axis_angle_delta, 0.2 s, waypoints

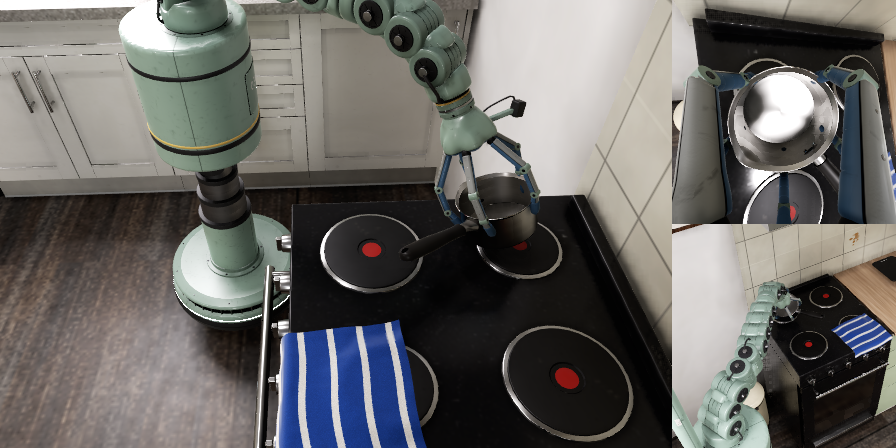R 619 -544 1008, 42 -34 -84, -81 -57 -17, 123, tips 0 -69 191, 66 -21 192, 39 54 191, -40 55 192, -68 -22 192. Camera 312 -1219 1698, 2 69 -73, 100 -4 -1

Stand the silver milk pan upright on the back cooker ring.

position: 3.6 0.2 -1.6; rotation: -0.71 -0.66 -0.23 2.2; gripper: 10.8; thumb: 0.0 1.7 0.0; index: -1.7 0.9 0.1; middle: -2.3 -2.4 -0.3; ring: 1.9 -2.3 -0.2; little: 2.8 1.4 -0.1
